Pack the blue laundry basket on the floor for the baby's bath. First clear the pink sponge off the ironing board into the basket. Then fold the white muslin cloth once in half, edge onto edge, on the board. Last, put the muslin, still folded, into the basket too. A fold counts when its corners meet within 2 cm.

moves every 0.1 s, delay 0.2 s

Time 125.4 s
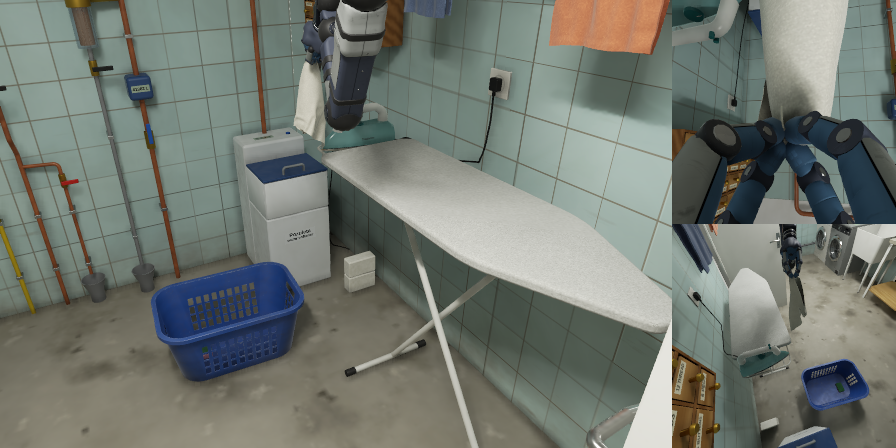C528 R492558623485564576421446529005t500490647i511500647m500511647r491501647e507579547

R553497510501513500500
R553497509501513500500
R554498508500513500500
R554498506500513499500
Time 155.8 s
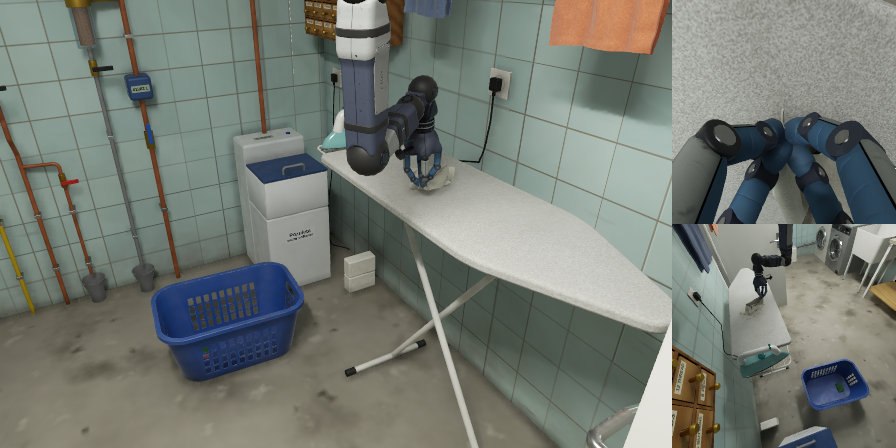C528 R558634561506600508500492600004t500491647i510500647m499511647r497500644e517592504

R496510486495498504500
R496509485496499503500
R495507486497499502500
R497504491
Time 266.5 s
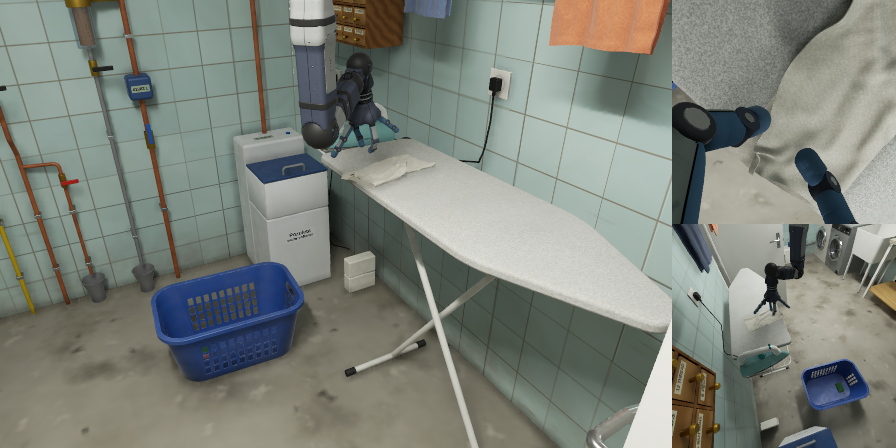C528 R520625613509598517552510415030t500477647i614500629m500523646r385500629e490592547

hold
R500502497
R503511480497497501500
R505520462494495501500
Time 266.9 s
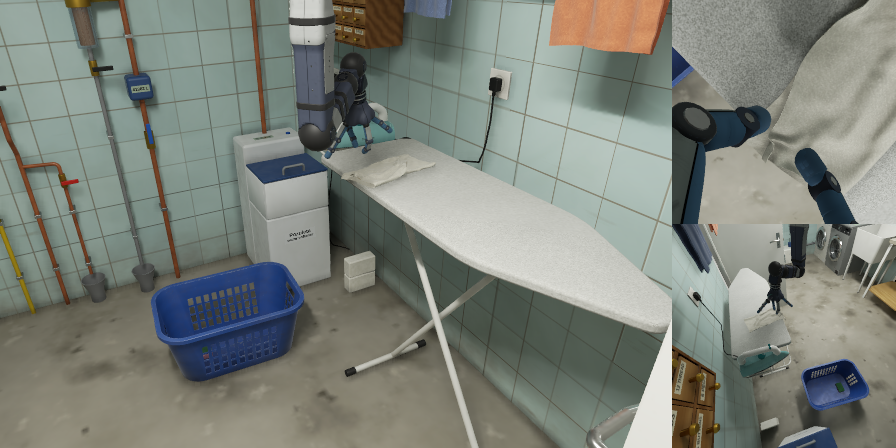C528 R518625612508598517554510416030t500477647i614500629m500523646r385500629e489592545

R505523457492495501500
R504521465492495502500
R504520478493497502500
R502520489495499502500
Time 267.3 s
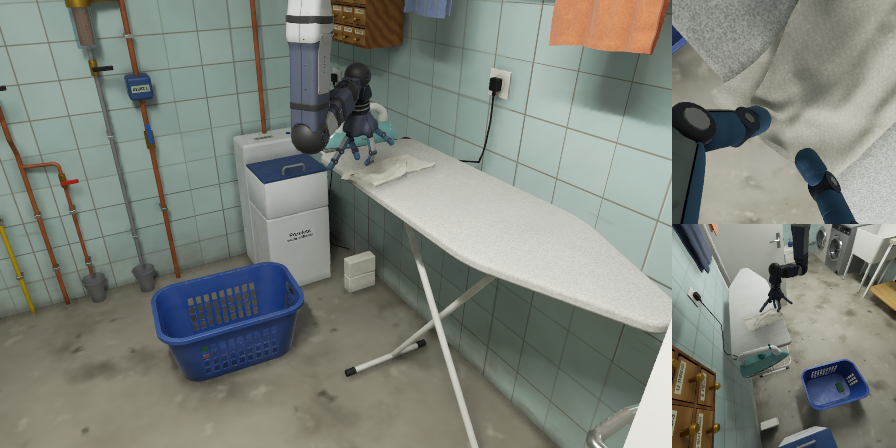C528 R519631599505599510558505419030t500477647i614500629m500523646r385500629e484591538

R499517498496500502500
R496513504497500502500
R494507509498500501500
R492503510499500501500
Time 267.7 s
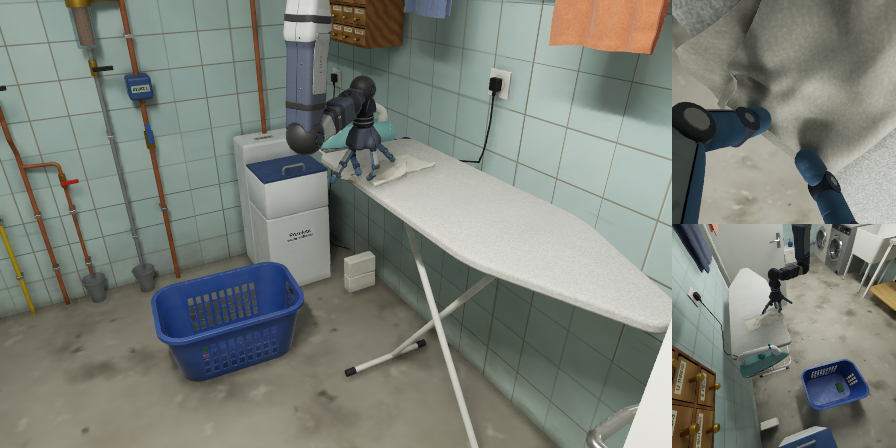C528 R520640593501600502561501420030t500477647i614500629m500523646r385500629e483591537

R491500510
R491500511
R492500511
R492500511
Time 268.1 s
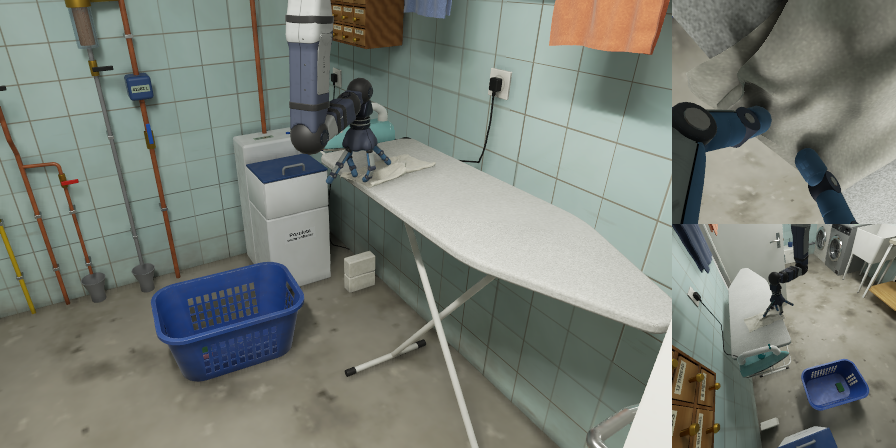C528 R517642596500600500561500420030t500477646i614500629m500523646r385500629e485591539

R491500511
R491500511501500500500
R492499511502500500500
R492496510503500499500
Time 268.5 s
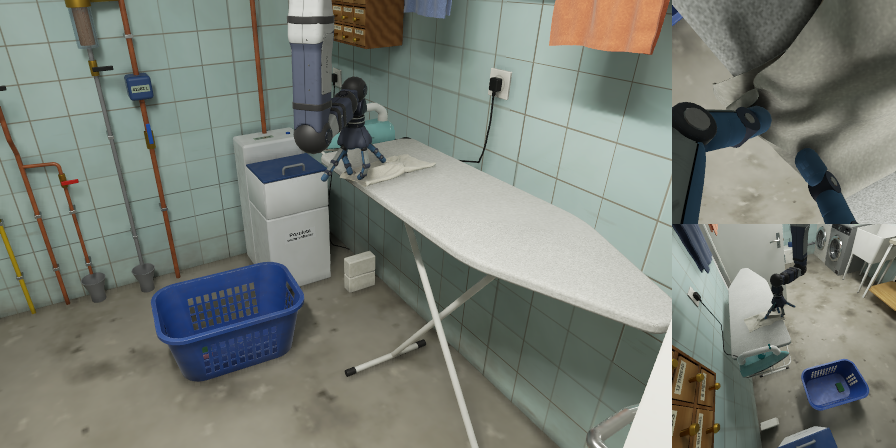C528 R513642602500600501561500420030t500477646i614500629m500523646r385500629e487592541

R494485509505500498500
R497477506507498498500
R499481504506492498500
R500490502503485498500
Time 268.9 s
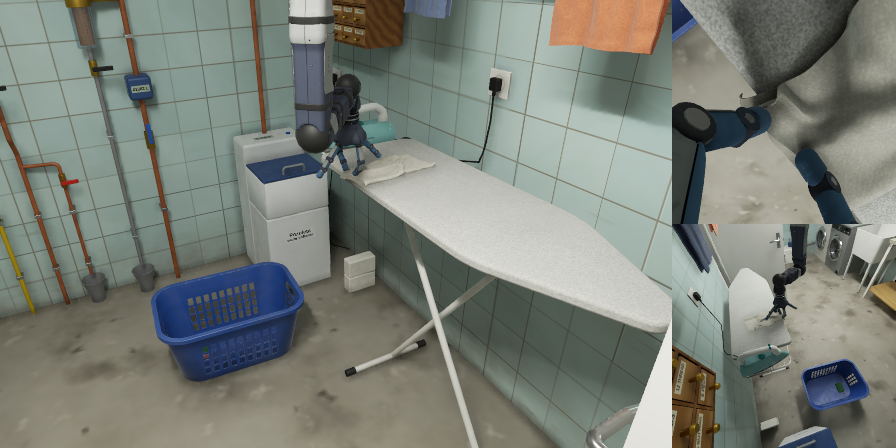C528 R510637606503600506561503421030t500477646i614500629m500523646r385500629e487592540

R501494502501482497500
R501495502501481497500
R501495502500481498500
R501496501500481498500
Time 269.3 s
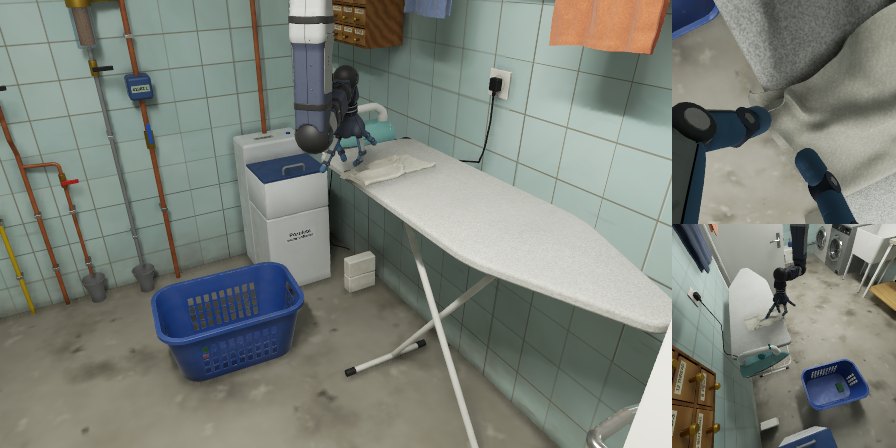C528 R510633607504599512577504436030t500477646i614500629m500523646r385500629e487592540

R501495502500482498500
R501495502499482497500
R502495503499481497500
R501495502500481497500
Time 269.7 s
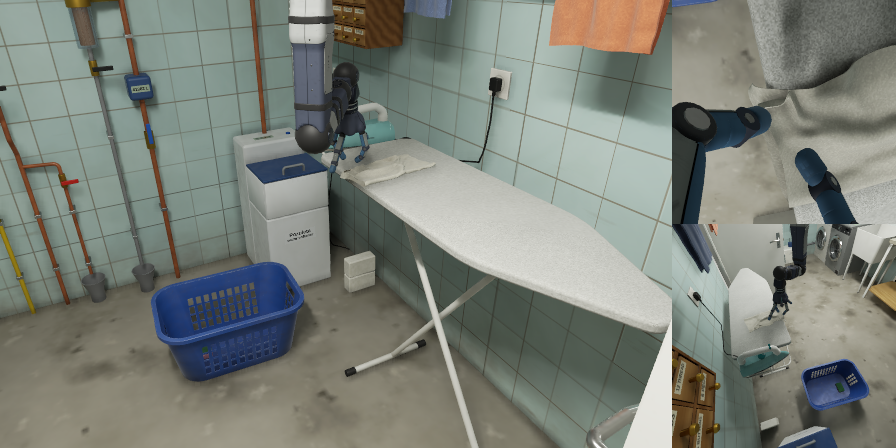C528 R510631608504599513590502456030t500477646i614500629m500523646r385500629e487592540

R501495501500481497500
R501496501500482497500
R501496502500482497500
R501495502500481497500
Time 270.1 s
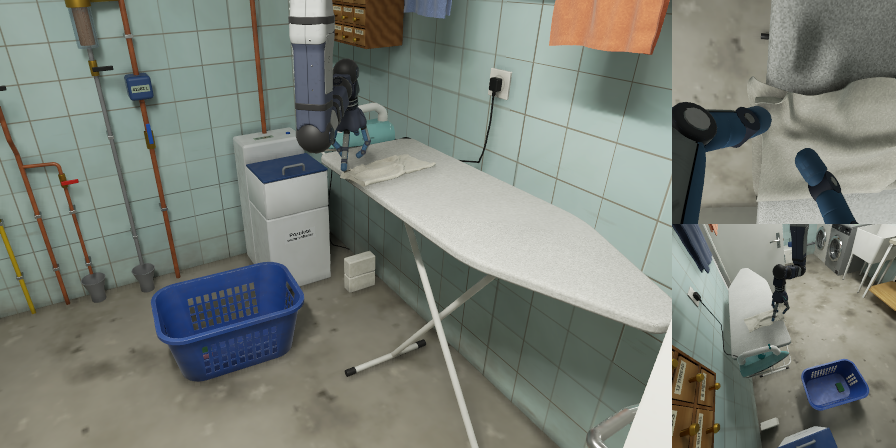C528 R511629609505599514599497484030t500477646i614500629m500523646r385500629e488592541

R501495502500481497500
R501495502501483497500
R501497502501490498500
hold
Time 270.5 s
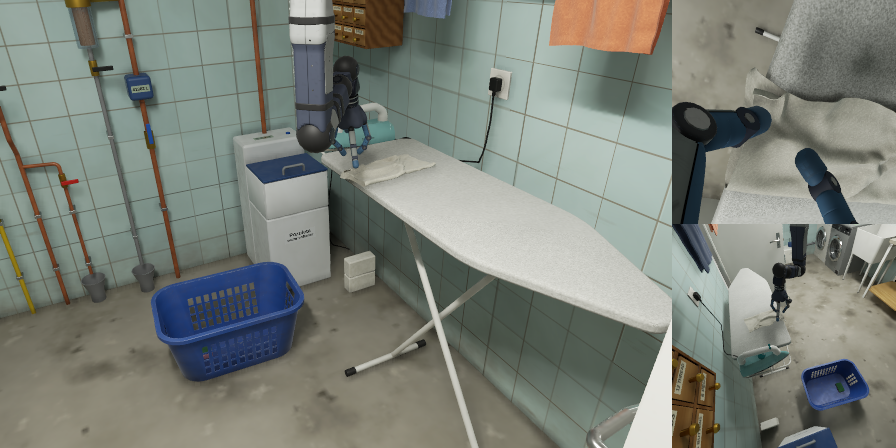C528 R511627610505599515599492515030t500477646i614500629m500523646r385500629e488592542

hold
R500500500500500500500
hold
R500500499500501501500
R501502498499508502500
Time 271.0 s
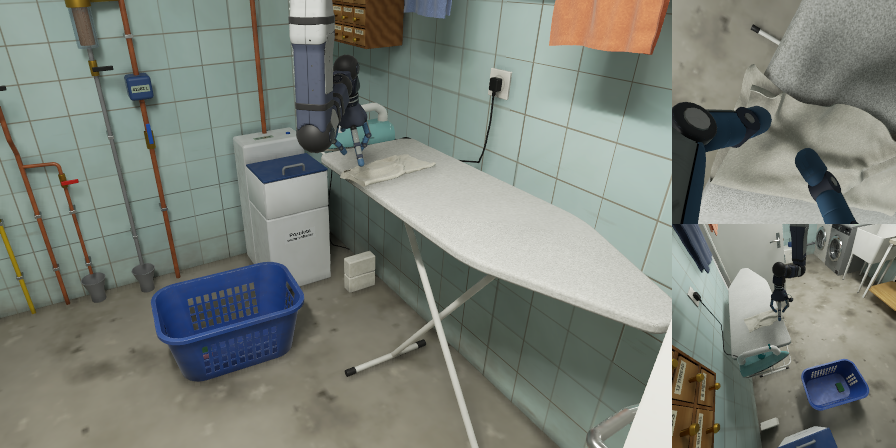C528 R512626610506598516597491520030t500477646i614500629m500523646r385500629e488592542

R501504498499514502500
R502505498499517502500
R502505497500518503500
R502505497500518503500
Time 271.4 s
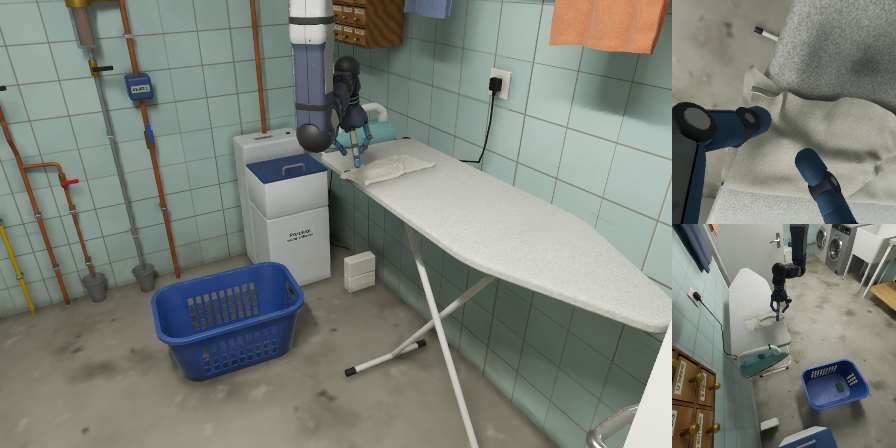C528 R512627609505599514600494504030t500477646i614500629m500523646r385500629e488592542

R501505497500518503500
R501504497500518503500
R501504497500518502500
R501505497500518502500
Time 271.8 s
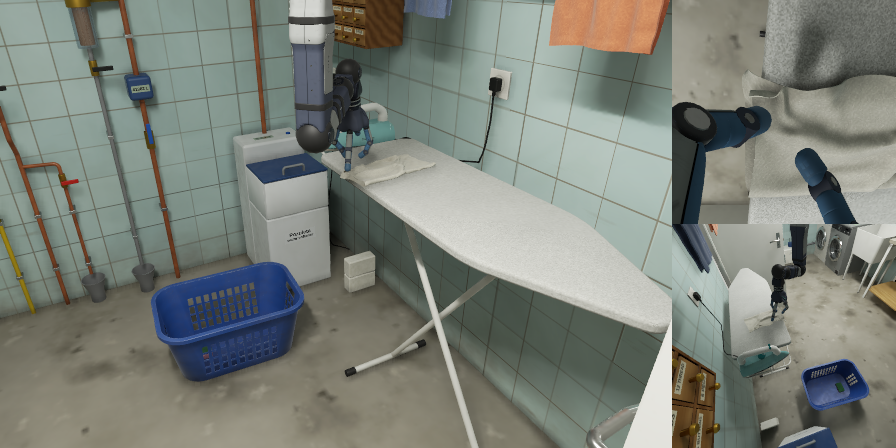C528 R513629608505599513597499477030t500477646i614500629m500523646r385500629e488592542

R502505497501518502500
R502505496501518502500
R501505497500518502500
R501505497500518503500
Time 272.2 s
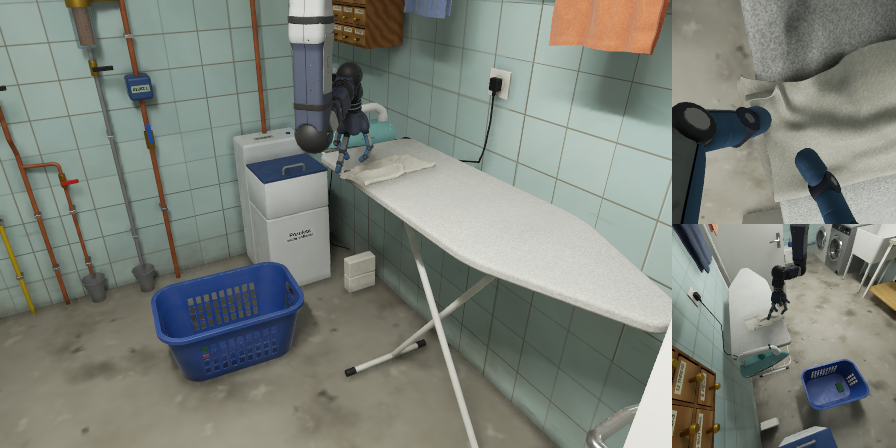C528 R513631607505599513589501454030t500477646i614500629m500523646r385500629e487592541

R502505498500518503500
R502505497499518502500
R502504498499518502500
R501504497499518502500
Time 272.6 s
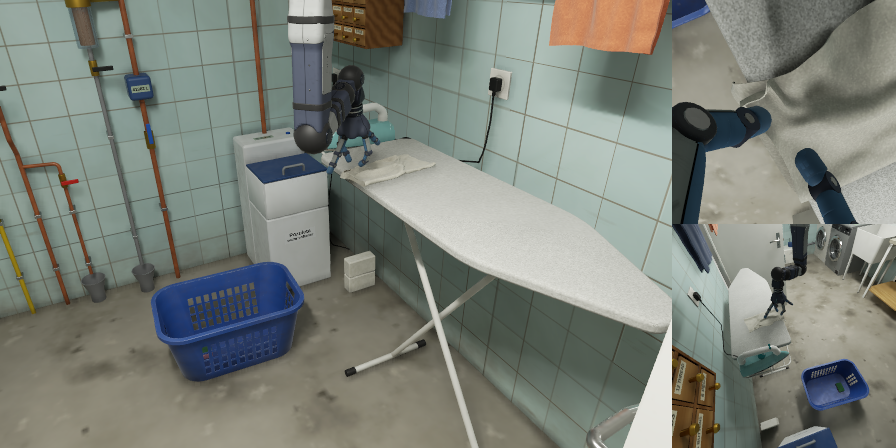C528 R514633605504599511573504432030t500477646i614500629m500523646r385500629e487592540

R501506498499517502500
R501510498496511503500
R501513499494505503500
R500513502495501502500
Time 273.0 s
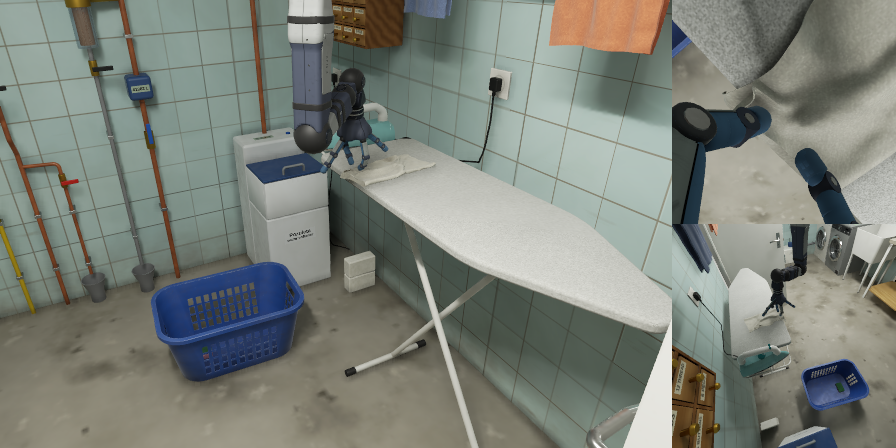C528 R514637604503600507553504415030t500477646i614500629m500523646r385500629e487592541

R497511503496500501500
R496507505498500501500
R496505506499500501500
hold
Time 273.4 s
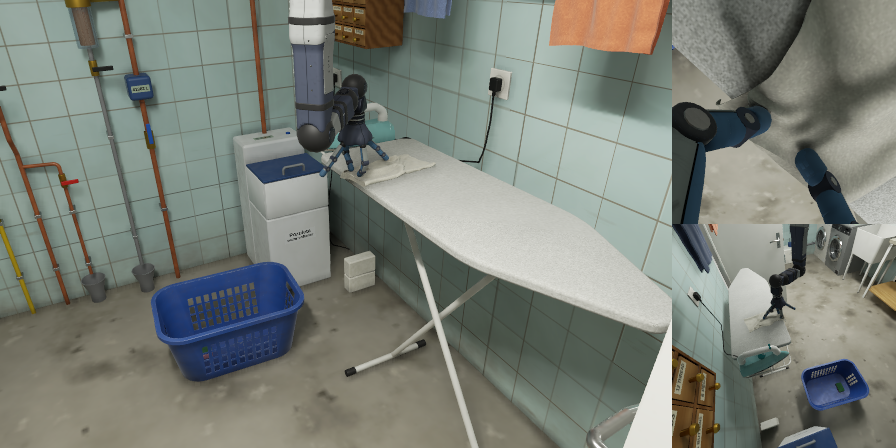C528 R514641605501600501552500414030t500477646i614500629m500523646r385500629e488592544

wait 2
Rm500500501
R500501501t500498501
R498501502
R496501504
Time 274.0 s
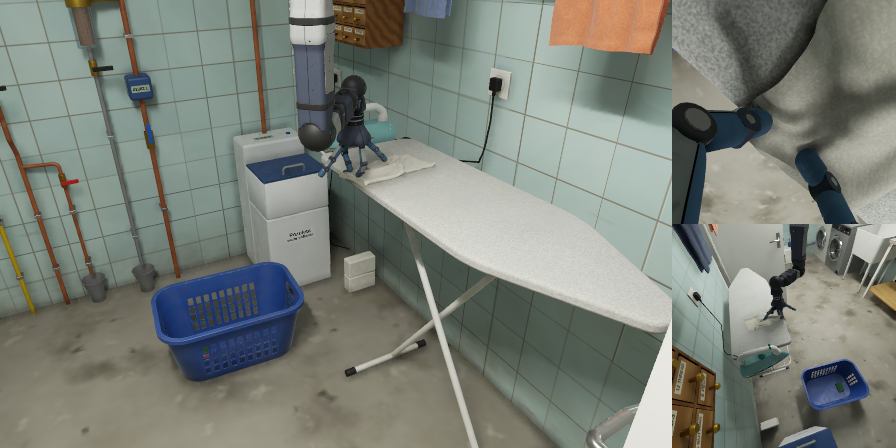C528 R513642606500600500552500414029t500478646i614500629m500523647r385500629e489592545

R494501505
R494501505
R494502504t500499501
R494502504
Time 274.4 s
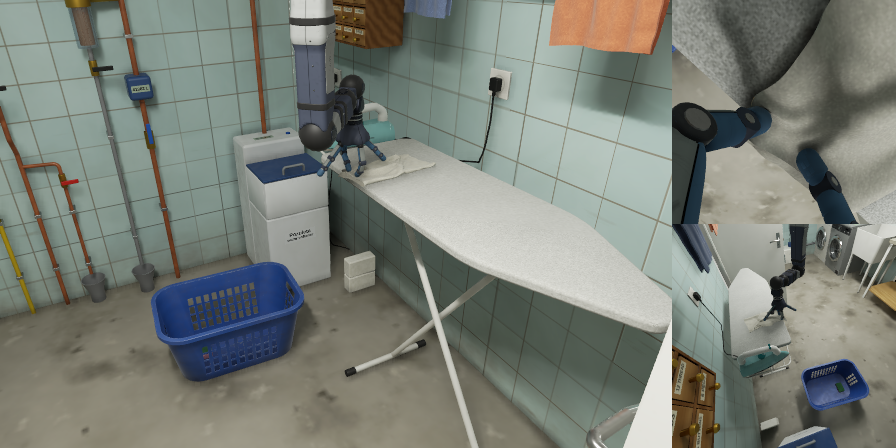C528 R512642607500600500552500414031t500477646i614500629m500524647r385500629e489592546

R494502504m499498500
R494502504m499498499
R496502503m499497499
hold
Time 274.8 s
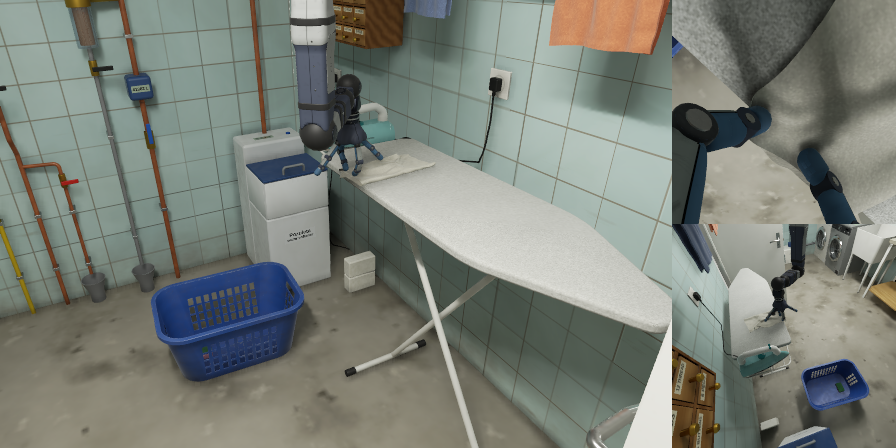C528 R509642609500600500552500414031t500477647i614500629m501524647r385500629e490592547

R499501500t500499500
Rm499498500
hold
R499499500501500500500m498499500
R499487500505500499500
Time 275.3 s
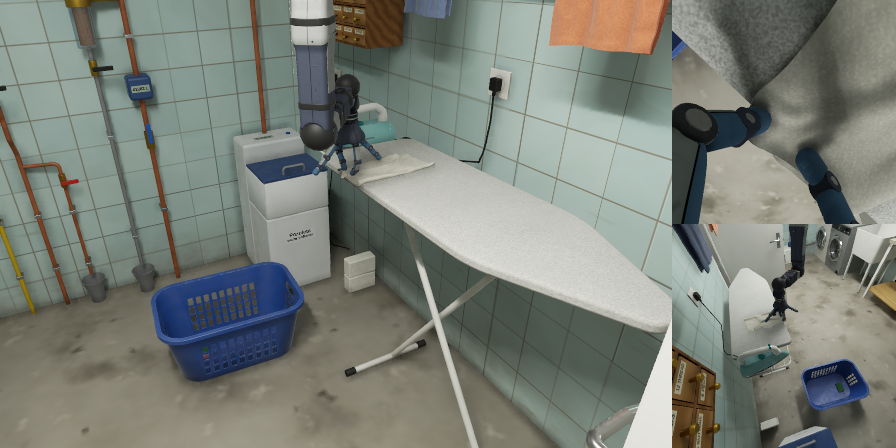C528 R509642610500600500552500414030t500477647i614500629m501523647r385500629e490592547

R500477500509499497500m499500500
R501480500508492497500t500501500m501501500
R501489501504486498500
R501494501501483498500
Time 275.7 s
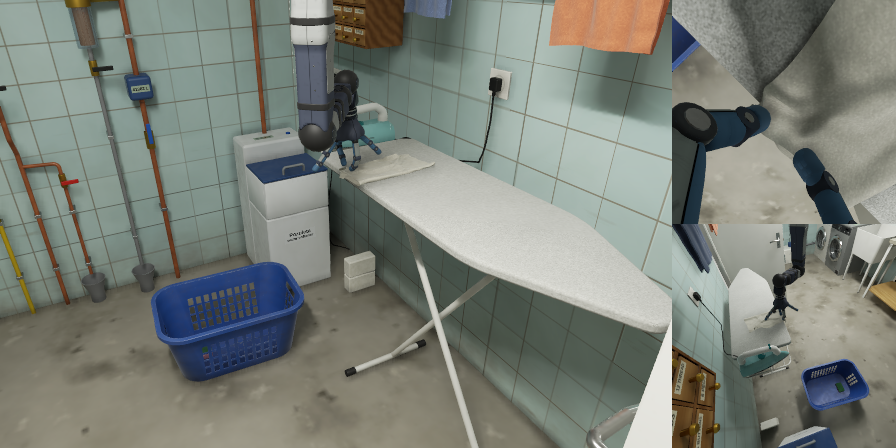C528 R509636610503600509553506416030t500476647i614500629m499522647r385500629e488592543

R500495501500482498500
R500496501499481498500
R501496502499481497500
R501496502500482497500
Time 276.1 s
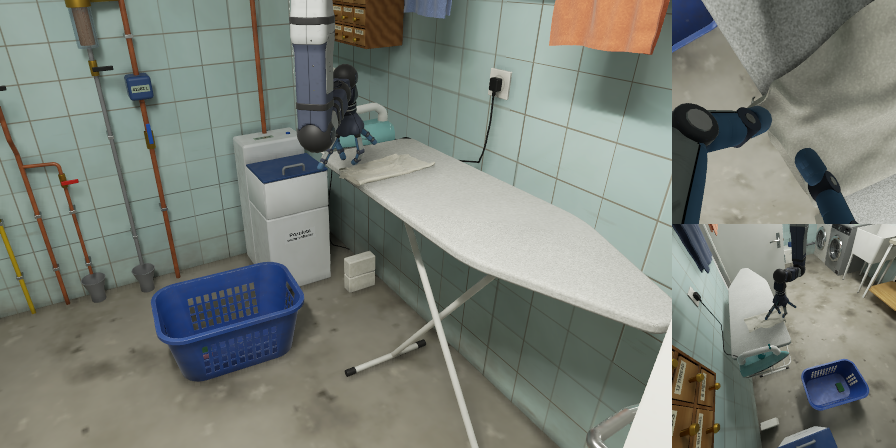C528 R509633610503599511573505432029t500477647i614500629m500523647r385500629e489592543

R501497501500482498500
R501497501500482498500
R501496501500482498500
R500496501500482498500
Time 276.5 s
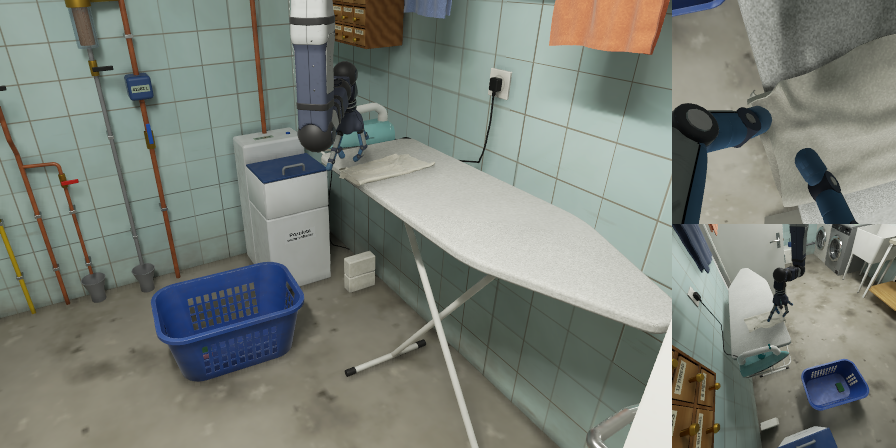C528 R509631611504599512588502452029t500477647i614500629m500523647r385500629e489592544

R501497501500482498500
R501497501500481497500
R501496502500481497500
R500496502500482497500
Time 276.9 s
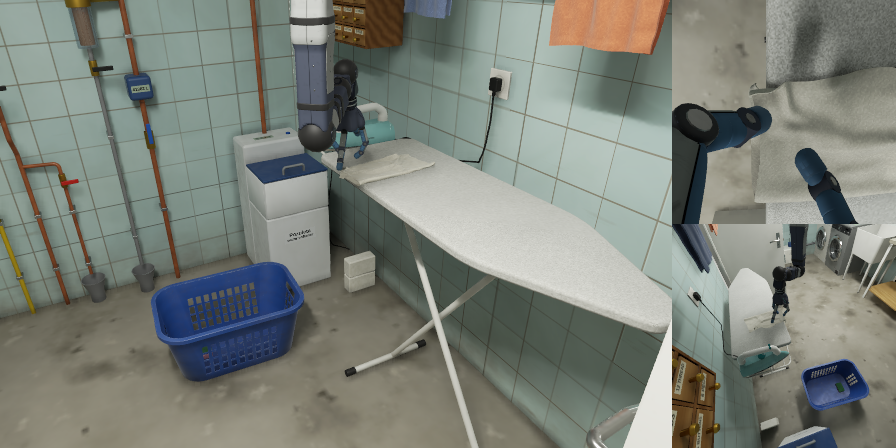C528 R510630612504599513597499477029t500477647i614500629m500523647r385500629e489592544

R501496502500482497500
R501496501500482497500
R501497501500483498500
R500498501500490499500
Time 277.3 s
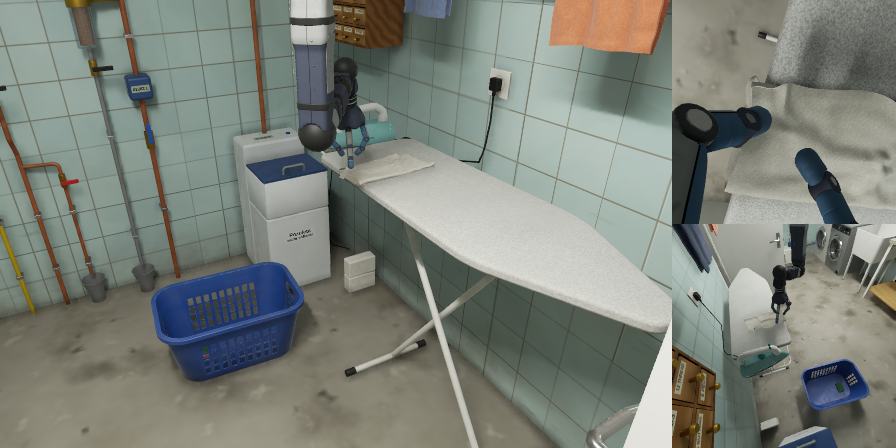C528 R510628612504599514600495505029t500477647i614500629m500523647r385500629e489592545

hold
R500500500
R500500499500500500500
hold
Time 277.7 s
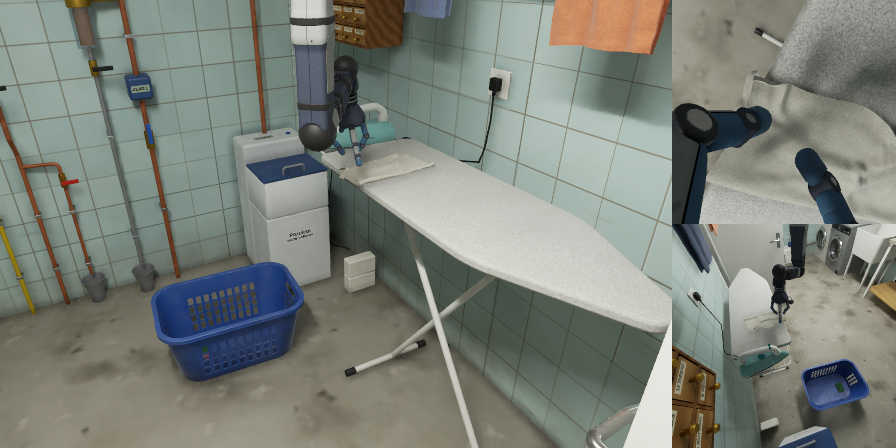C528 R510627613504599515598493520029t500477647i614500629m500523647r385500629e489592545

R504500501
R524501503499497498500
R545502505498493496500
R556502506498492496500
